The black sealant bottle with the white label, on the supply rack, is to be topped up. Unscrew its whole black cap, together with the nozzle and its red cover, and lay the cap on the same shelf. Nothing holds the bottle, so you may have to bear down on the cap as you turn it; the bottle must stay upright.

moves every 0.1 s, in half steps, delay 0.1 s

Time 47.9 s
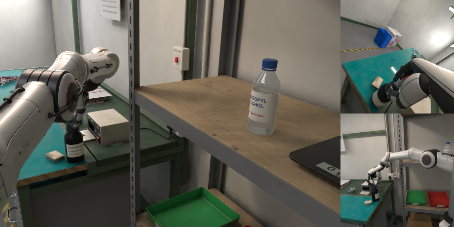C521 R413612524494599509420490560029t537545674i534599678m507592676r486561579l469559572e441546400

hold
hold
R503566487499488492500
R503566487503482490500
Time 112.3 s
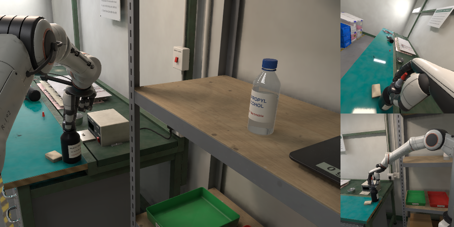C521 R409613522478597501479494598037t522538676i534595678m508596677r486561579l469559572e436520391

hold
R501504496500498500500
R503502497500494500500
R501498498499490502500
R501496498500490500500
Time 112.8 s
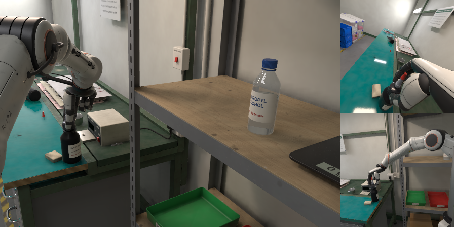C521 R409613522478598500476494597037t522537676i534595678m508596677r486561579l469559572e437522392

R501492498500492500500
R503490497500494500500
hold
hold
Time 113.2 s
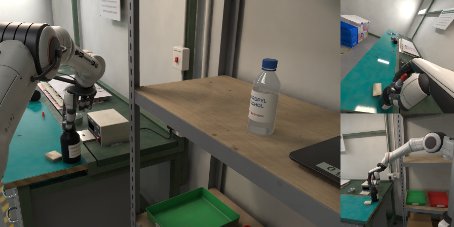C521 R410612522479598499470495595036t522537676i534594678m508596677r486561579l469559572e437523393

hold
hold
hold
R498492499498500499500
R497490500497500497500
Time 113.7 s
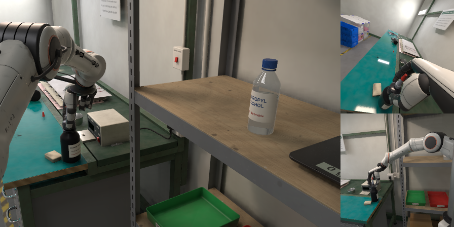C521 R409611522479598498470496595036t522537676i534594678m508596677r486561579l469559572e437523393

R500492500497500497500
hold
hold
hold
